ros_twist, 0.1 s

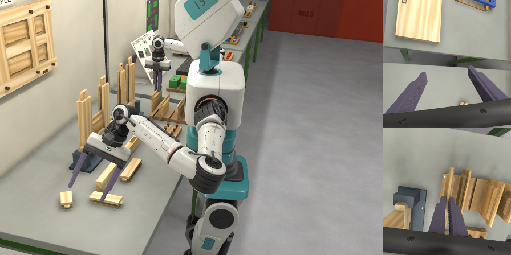R 340 -554 149, 0 0 -100, -99 17 0, 7. L 402 487 215, 39 28 -87, 91 2 42, 92. Base. Camera 63 1458 939, 4 -89 -45, -100 -7 6

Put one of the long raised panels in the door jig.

right_twist: {linear: {x: -0.003, y: -0.002, z: 0.174}, angular: {x: 0.00, y: 0.00, z: 0.00}}
right_gripper: {position: 0.000}
left_twist: {linear: {x: 0.000, y: 0.000, z: 0.000}, angular: {x: 0.00, y: 0.00, z: 0.00}}
left_gripper: {position: 0.092}
cmd_vel: {linear: {x: 0.000, y: 0.000}, angular: {z: 0.00}}
